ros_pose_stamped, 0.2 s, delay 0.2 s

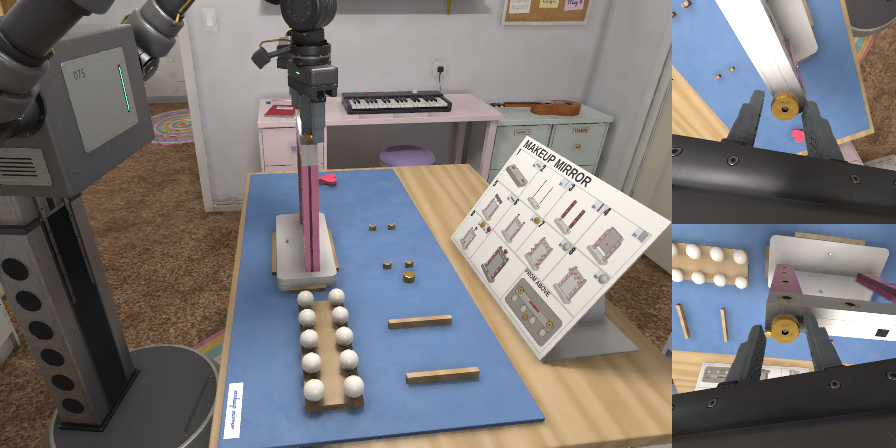R 557 -89 1134, 0 1 -100, -52 86 0, 40. L 512 116 1136, 0 0 -100, -89 46 0, 40. Base. Camera 672 -888 1386, -8 87 -48, 100 9 0
right_pose: {position: {x: 0.5569, y: -0.0886, z: 1.1344}, orientation: {x: -0.269, y: 0.963, z: 0.002, w: 0.002}}
right_gripper: {position: 0.0403}
left_pose: {position: {x: 0.5119, y: 0.1160, z: 1.1356}, orientation: {x: -0.520, y: 0.854, z: 0.001, w: 0.002}}
left_gripper: {position: 0.0403}
base: {forward: 0.0000, left: 0.0000, turn_left: 0.000}

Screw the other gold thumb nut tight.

right_pose: {position: {x: 0.5555, y: -0.0885, z: 1.1351}, orientation: {x: -0.686, y: 0.727, z: 0.004, w: -0.001}}
left_pose: {position: {x: 0.5117, y: 0.1167, z: 1.1363}, orientation: {x: -0.857, y: 0.515, z: 0.000, w: 0.002}}
base: {forward: -0.0001, left: 0.0000, turn_left: 0.000}
